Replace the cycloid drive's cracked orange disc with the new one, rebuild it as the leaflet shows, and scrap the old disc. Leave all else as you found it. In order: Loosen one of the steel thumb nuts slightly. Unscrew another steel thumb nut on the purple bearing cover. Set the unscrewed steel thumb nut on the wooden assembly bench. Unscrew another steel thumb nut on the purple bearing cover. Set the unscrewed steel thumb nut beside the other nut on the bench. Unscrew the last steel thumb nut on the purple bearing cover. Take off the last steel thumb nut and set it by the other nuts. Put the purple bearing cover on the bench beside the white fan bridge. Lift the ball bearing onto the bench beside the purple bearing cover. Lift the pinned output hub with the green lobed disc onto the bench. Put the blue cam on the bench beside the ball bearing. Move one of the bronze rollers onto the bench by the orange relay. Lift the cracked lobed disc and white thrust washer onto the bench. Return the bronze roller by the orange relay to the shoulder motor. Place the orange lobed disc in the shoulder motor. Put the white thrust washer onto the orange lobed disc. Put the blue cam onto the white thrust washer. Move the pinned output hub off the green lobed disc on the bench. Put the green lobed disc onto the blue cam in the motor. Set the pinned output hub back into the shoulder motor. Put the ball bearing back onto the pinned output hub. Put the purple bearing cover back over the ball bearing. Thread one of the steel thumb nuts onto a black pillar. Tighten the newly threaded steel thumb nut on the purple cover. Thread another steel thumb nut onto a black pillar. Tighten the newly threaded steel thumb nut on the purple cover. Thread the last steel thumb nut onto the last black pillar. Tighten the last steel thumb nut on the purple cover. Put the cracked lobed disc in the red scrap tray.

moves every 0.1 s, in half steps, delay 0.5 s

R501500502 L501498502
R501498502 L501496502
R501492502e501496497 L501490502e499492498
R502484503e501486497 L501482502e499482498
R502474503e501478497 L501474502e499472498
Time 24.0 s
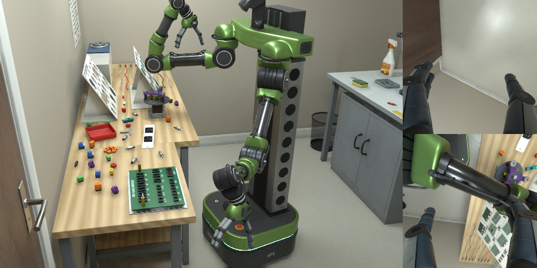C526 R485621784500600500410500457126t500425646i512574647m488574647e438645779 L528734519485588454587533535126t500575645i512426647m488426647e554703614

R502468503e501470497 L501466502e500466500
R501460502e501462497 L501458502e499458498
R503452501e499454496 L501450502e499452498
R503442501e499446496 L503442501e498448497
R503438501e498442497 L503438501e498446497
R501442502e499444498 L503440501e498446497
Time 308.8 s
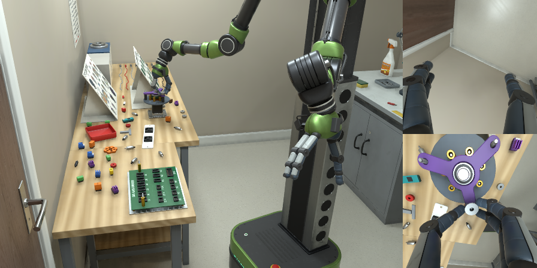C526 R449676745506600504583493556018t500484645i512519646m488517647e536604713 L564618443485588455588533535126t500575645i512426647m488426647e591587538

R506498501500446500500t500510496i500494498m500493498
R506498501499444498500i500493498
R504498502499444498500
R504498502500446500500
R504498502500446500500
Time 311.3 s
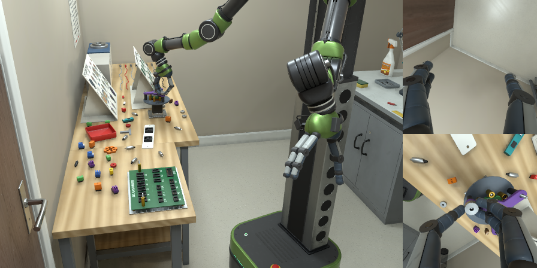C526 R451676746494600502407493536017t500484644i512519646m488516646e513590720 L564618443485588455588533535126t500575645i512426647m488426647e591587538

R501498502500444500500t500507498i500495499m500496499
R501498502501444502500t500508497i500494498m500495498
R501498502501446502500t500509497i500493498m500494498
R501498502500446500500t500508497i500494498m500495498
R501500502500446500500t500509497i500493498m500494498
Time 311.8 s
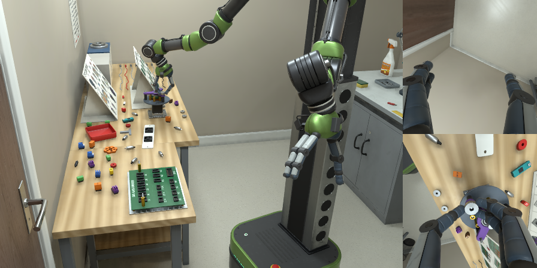C526 R450676746493600500400493494017t500484645i512519646m488516646e513591717 L564618443485588455588533535126t500575645i512426647m488426647e591587538

R501500502500444500500
R500498500501446502500
R500498500501446502500
R500498500500446500500t500508497i500494498m500495498
R500498500500444500500t500509497i500493498m500494498
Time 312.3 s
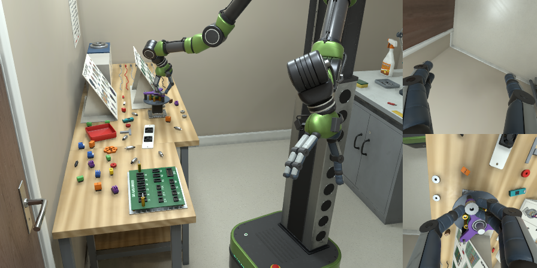C526 R450676747494600497412493453017t500484645i512519646m488516646e517594714 L564617443485588455588533535126t500575645i512426647m488426647e591587538

R500500500500444500500
R500500500501446502500
R500500500501446502500
R500500500501446502500t500507497i500494498m500495498
R501500502500446500500t500509497i500493498m500494498
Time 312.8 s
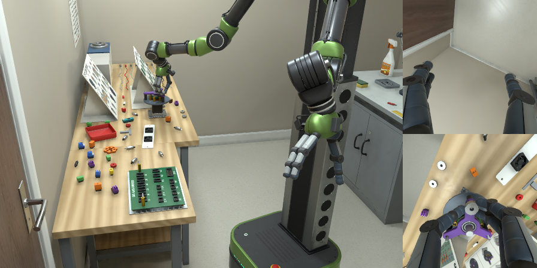C526 R450676747496600494439493421017t500484645i512519646m488516646e522598711 L564618443485588455588533535126t500575645i512426647m488426647e591587538

R501500502498446501500
R501500502498446501500
R502500499500446500500t500507497i500494498m500495498
R502500499501444502500t500508497i500493498m500494498
R502500499500444500500t500509497
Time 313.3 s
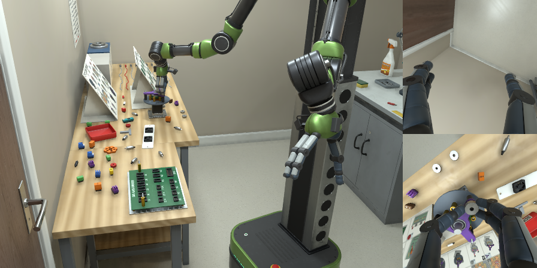C526 R449676747499600494478493403017t500484645i512519646m488516646e527601709 L564618443485588455588533535126t500575645i512426647m488426647e591587538

R500500500498446501500
R502500499500446500500
R503500501498446501500
R503500501500446500500
R503498501498450501500
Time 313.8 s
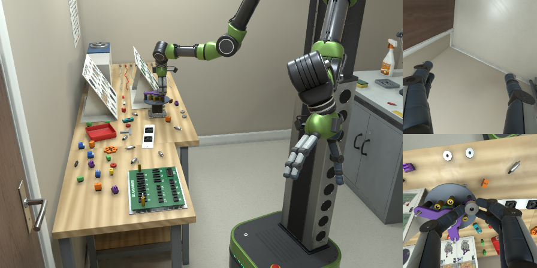C526 R449676747502600493520493402017t500484645i512519646m488516646e533604707 L564618443485588455588533535126t500575645i512426647m488426647e591587538

R503500501501458502500
R503500501499468503500
R503500501500480500500
hold
R503500501500496500500
